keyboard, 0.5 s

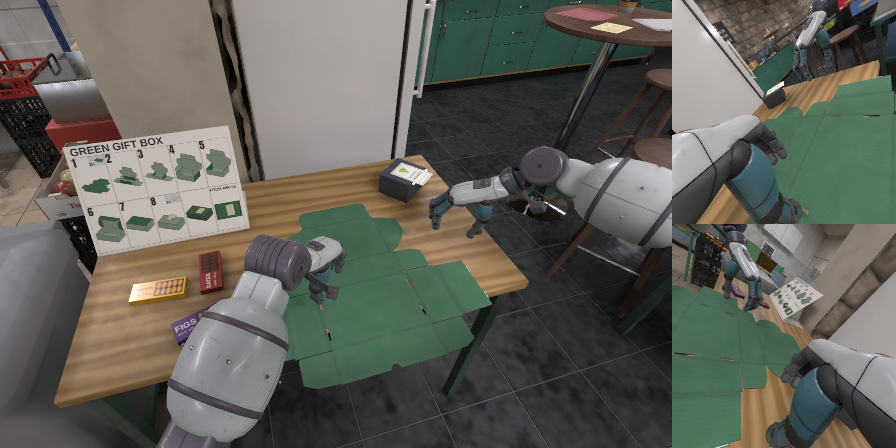R 300 629 660, -12 99 6, -94 -13 32, 69, tips 21 13 154, 30 102 155, 6 103 154. L -29 646 501, 4 99 11, -41 11 -91, 69, tips 22 -13 153, 30 -102 155, 6 -103 154. Base. Camera 1505, -1 68 73, 100 1 0

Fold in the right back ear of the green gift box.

R> d25 r4 w3 k1 q9 l1 L> d92 f16 s38 k4 e6 j2
